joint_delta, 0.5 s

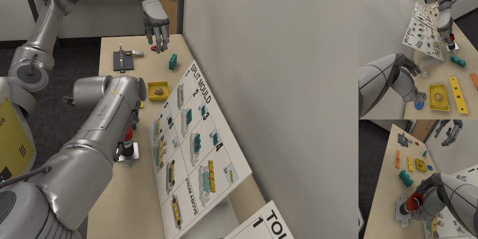R joints 110 39 -81 108 -79 47 -160, 414 140 101, 0 -1 -100, 26 97 -1, 45, tips 13 18 134, 27 79 135, 7 79 135, -12 47 60. L joints 57 115 -31 107 138 -76 -29, 458 470 224, 0 0 -100, -64 77 0, 58, tips 13 -14 134, 25 -88 135, 7 -88 135, -11 -44 71. Torso joints 477. Camera 602 -385 625, -4 75 -66, 100 8 4

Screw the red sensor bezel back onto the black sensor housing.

R498499498501496498503485t497522496i498488498m500490496r500499500 L500500500500500500500501t500500500i500500500m500500500r500500500
